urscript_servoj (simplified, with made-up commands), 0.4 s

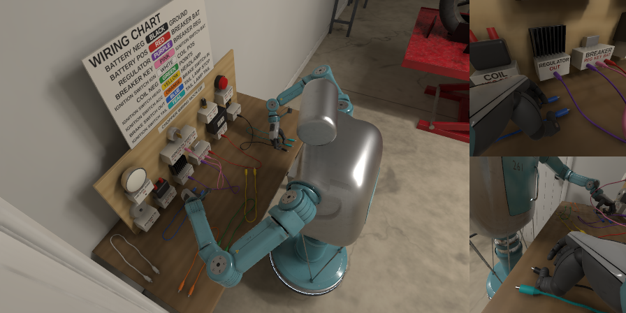R joints 93 65 -110 109 -49 64 129, 311 -224 830, -57 3 -82, 6 100 0, 10, tips 18 29 106, 18 66 108, 6 43 74. L joints 62 64 -69 103 69 -31 51, 552 227 830, 0 -58 -82, -100 0 0, 11, tips 18 -29 106, 18 -65 107, 6 -44 74. Torso joints 235. Base. Camera 15 678 1927, 35 -52 -78, -87 -49 -6
right: servoj([1.6232, 1.1298, -1.9155, 1.9015, -0.8469, 1.1254, 2.2434])
right: rq_move(228)
right: set_thumb([0.018, 0.029, 0.106])
right: set_index([0.018, 0.066, 0.108])
right: set_middle([0.006, 0.043, 0.074])
left: servoj([1.0779, 1.1104, -1.2039, 1.8034, 1.2041, -0.5326, 0.8942])
left: rq_move(226)
left: set_thumb([0.018, -0.029, 0.106])
left: set_index([0.018, -0.065, 0.107])
left: set_middle([0.006, -0.044, 0.074])
set_torso([0.235])
set_base([0.000, 0.000, 0.0000])

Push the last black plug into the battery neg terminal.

right: servoj([1.6140, 1.1430, -1.9181, 1.9137, -0.8498, 1.1077, 2.2424])
right: rq_move(227)
left: servoj([1.0779, 1.1103, -1.2039, 1.8038, 1.2031, -0.5332, 0.8952])
left: rq_move(228)
